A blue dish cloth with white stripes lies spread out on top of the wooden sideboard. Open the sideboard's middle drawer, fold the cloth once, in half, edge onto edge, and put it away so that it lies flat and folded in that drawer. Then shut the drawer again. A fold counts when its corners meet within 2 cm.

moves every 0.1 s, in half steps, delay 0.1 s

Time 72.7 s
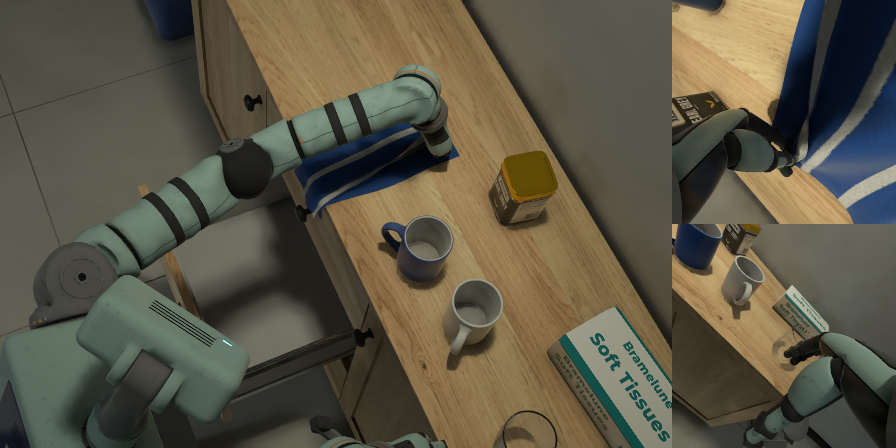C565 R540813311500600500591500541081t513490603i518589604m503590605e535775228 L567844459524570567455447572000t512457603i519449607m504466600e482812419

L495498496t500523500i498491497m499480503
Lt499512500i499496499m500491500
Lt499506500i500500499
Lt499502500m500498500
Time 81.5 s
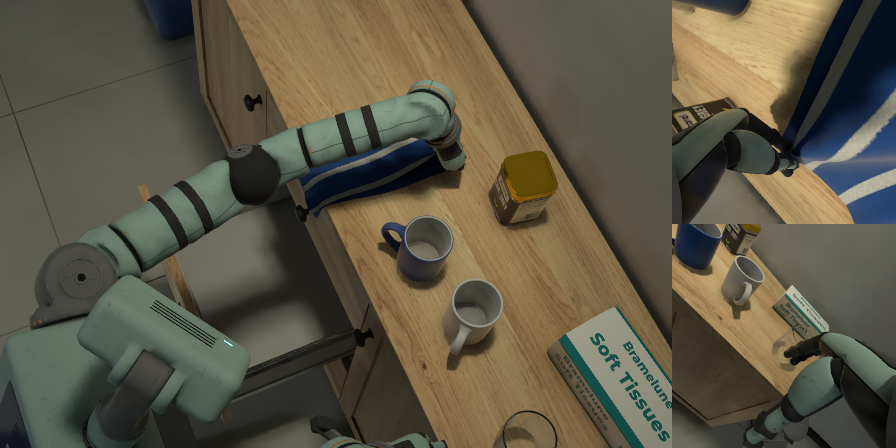C565 R541813310500600500591500541081t513490603i518589604m503590605e535776228 L571843451524570567455447572000t512462605i519454607m504467603e485811416

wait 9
Lt505467481
Lt504473486i497521490m500501498
Lt502494496i499504498m499489502
Lt501513500i499489499m499475505
Lt501519500i499486499m499477503
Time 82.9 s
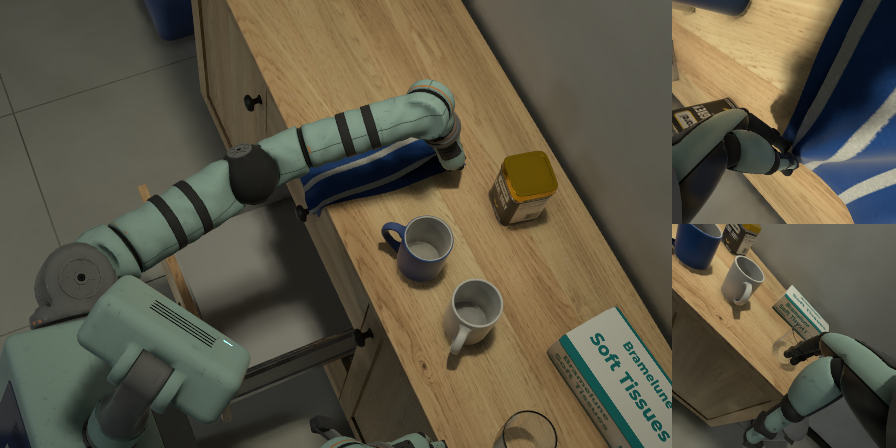C565 R540813311500600500591500541081t513490603i518589604m503590605e535776228 L571842451524570567455447572000t512462605i519453607m504465602e485811416

Lt500523500i498485498m500484502
Lt500514500i499491499m501492499
Lt499505500i500497500
Li501501500
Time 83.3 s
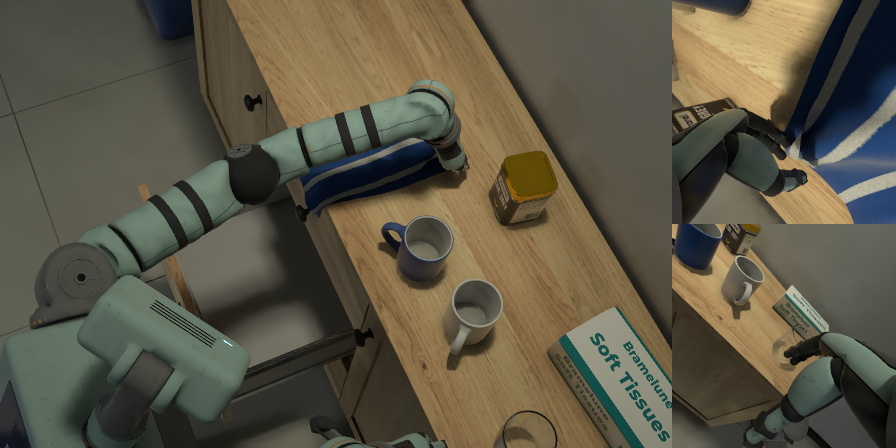C565 R540813311500600500591500541081t513490603i518589604m503590605e535776228 L571842451524570567455447572028t513482604i517439605m503443606e485811416

Lt500499500
Li500501500m500499500
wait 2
L493498502484498483500
L490498505470496468500
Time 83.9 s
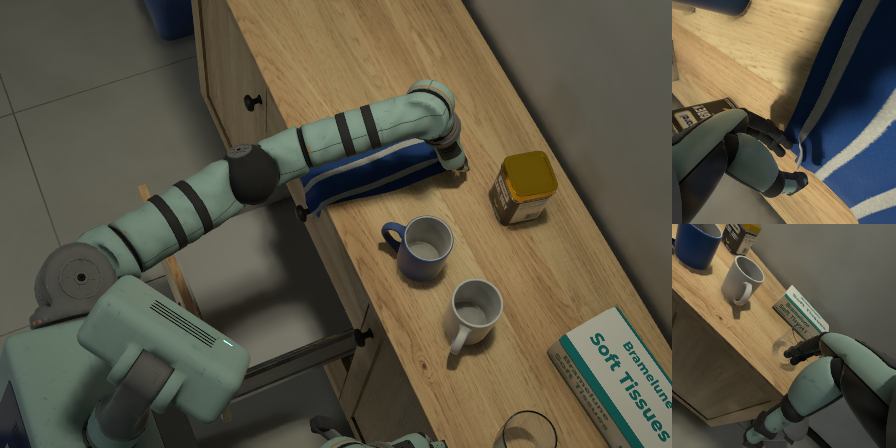C565 R540813311500600500591500541081t513490603i518589604m503590605e535776228 L571842451524570567455447572030t513482604i518439605m504439605e485811416

L488498507465496463500
L488498507464496460500
L490500505466496461500
L492502506468496466500
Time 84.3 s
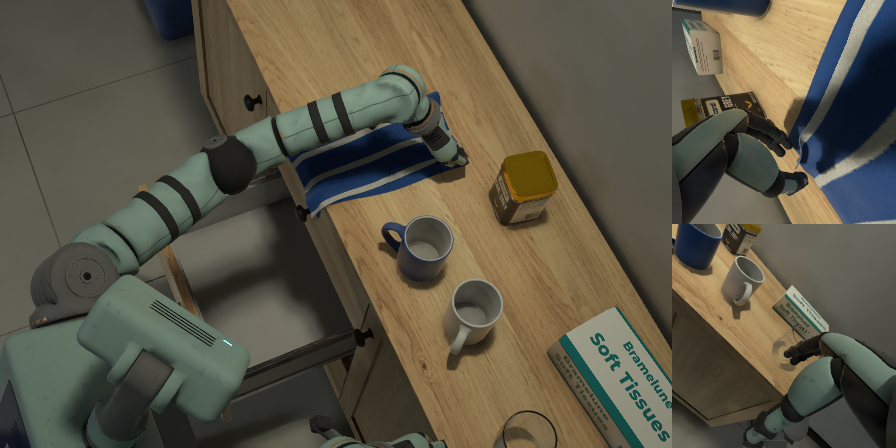C565 R540813311500600500591500541081t513490603i518589604m503590605e535776228 L570843452542576550442480579030t513482604i518439605m504439605e474820425

L497508503478496475500
L501514498489498486500t500498500i500502500m500503500
L508510488495500494500t500495500i500505500m500505500
L514502479
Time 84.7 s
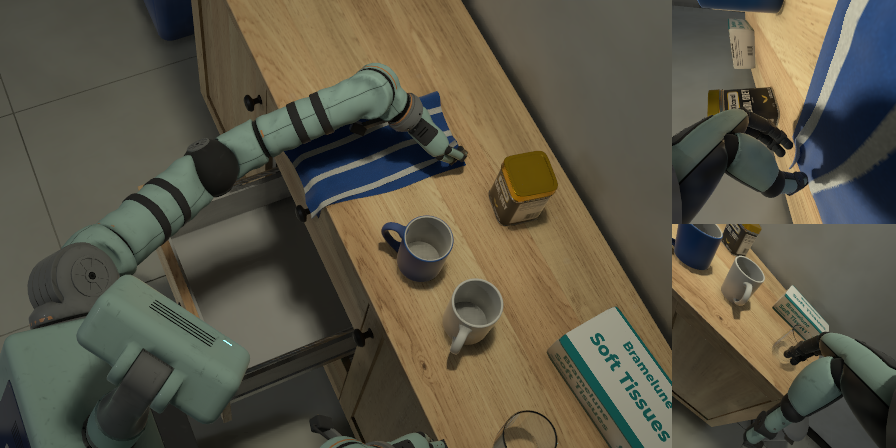C565 R540813311500600500591500541081t513490603i518589604m503590605e535776228 L571845452555574539439504579029t513482604i518440605m504440605e469828427

L516498475t500496500i500504500m500504500
L515496477t500494499i500504499m500502499
L514498479t500499500i500501500m500501500
L514498479t500495499i500504499m500502499
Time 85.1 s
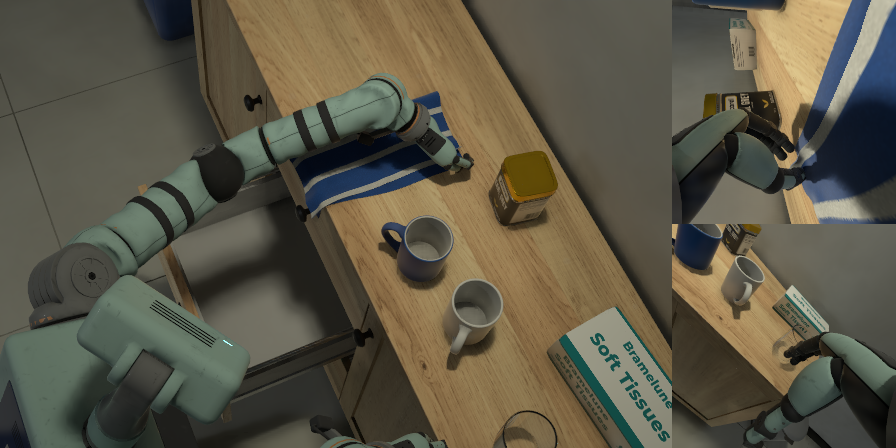C565 R540813311500600500591500541081t513490603i518589604m503590605e535776228 L574846448555574538439505579018t513476604i518445605m504445605e471828425

L514496481t501489497i500508498m500504499
L511492484t500499500i500501500m499500500
L499476489t499504501i500497501m500499501
L482458497498498499500t499510502i500492502m500495501
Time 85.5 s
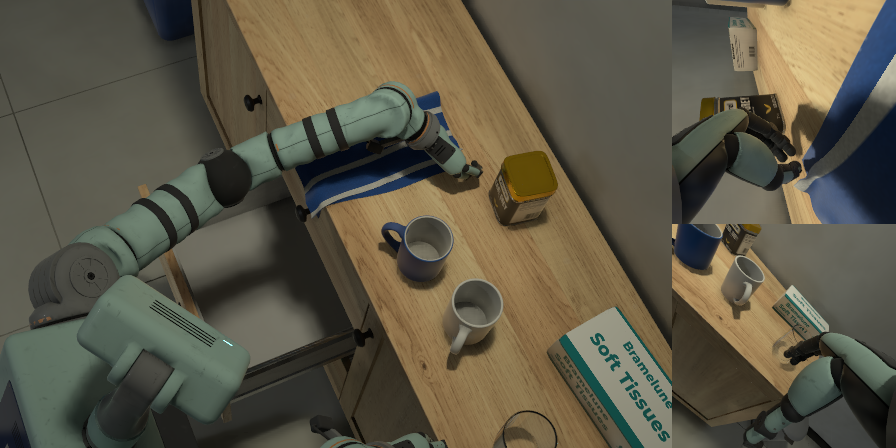C565 R540813311500600500591500541081t513490603i518589604m503590605e535776228 L578846444555574538439505579007t514469603i518451604m504448604e474827423

L466454502493490502500t500513501i500489501m500491501
L452460507489482507500t500513500i500488500m500489500e466488530
L441474508484472512500t500509500
L435486510477464514500
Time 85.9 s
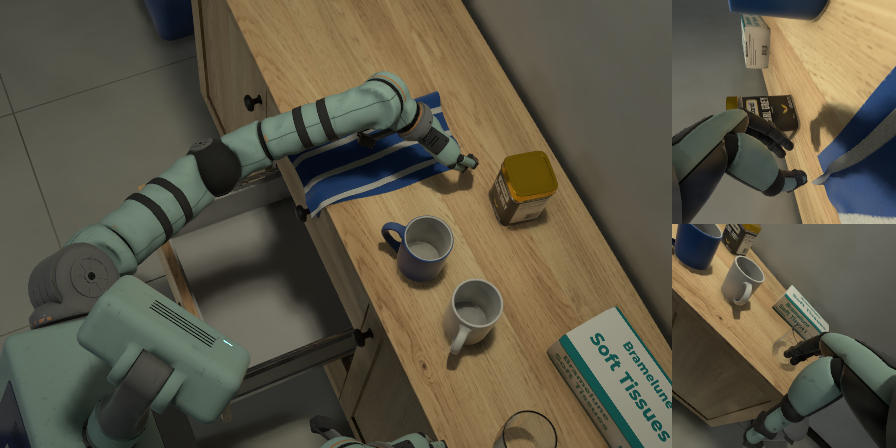C565 R540813311500600500591500541081t513490603i518589604m503590605e535776228 L572838445550577539433507574030t513482604i518439606m503439605e468826428

L432490511475462515500
L431490513476462516500
L431492513476462516500
L430492513474462517500
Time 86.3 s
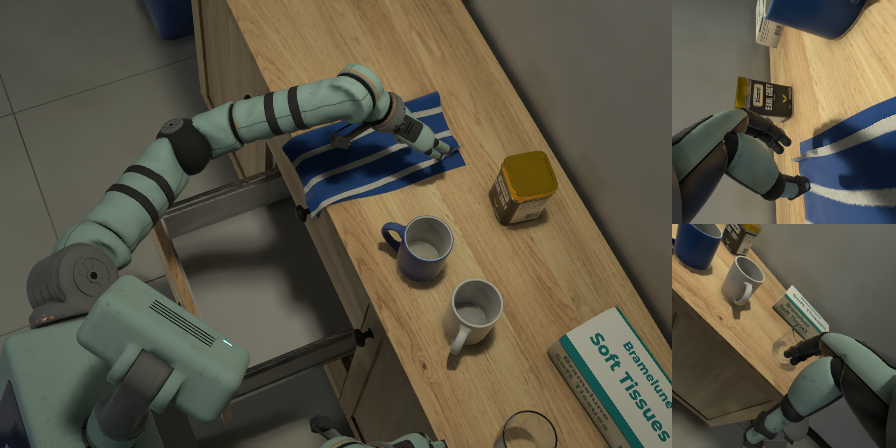C565 R540813311500600500591500541081t513490603i518589604m503590605e535776228 L556836447530588536414509550039t513487604i518434605m504434605e457824435

L430492513474462517500
L436492512478464517500
L460494509486478511500
hold
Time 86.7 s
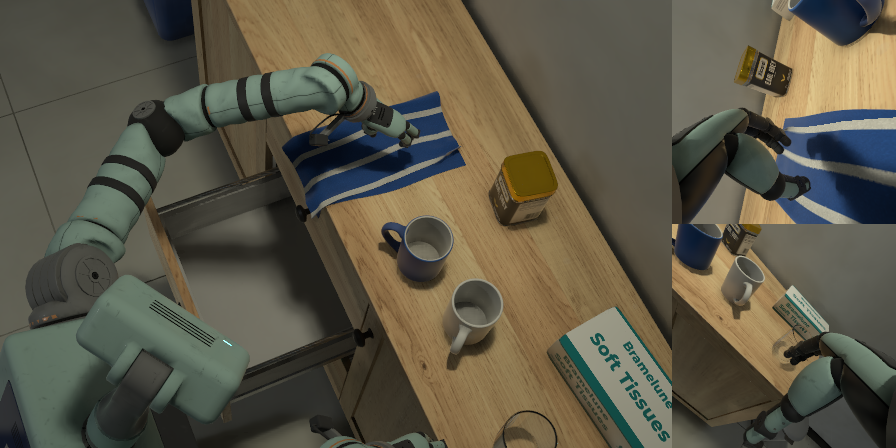C565 R540813311500600500591500541081t513490603i518589604m503590605e535776228 L541835450510596526403504522040t513487604i518434605m504434605e446819440

hold
L499496498
L501496498502502501500t500497500i500503500m500503500
L519498506512518501500t500495500i500508500m500508500
